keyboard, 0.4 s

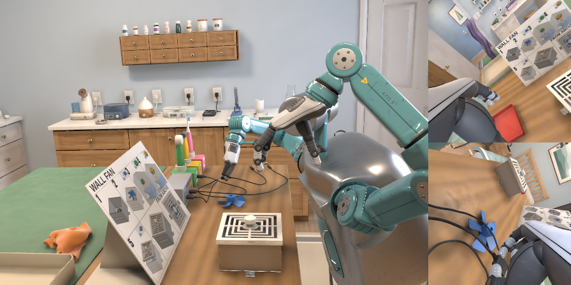R 14 517 1470, -35 94 4, -13 -1 -99, 6, tips 18 32 107, 18 60 108, 6 45 62. L 138 255 811, 0 100 0, 100 0 4, 96, tips 15 12 123, 21 -106 124, 4 -106 125. Base. Camera 580, -1 25 97, 100 5 0

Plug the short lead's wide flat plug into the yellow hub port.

R> a65 f28 w4 q1 x6 thumb 0 3 -2 index 1 -3 -2
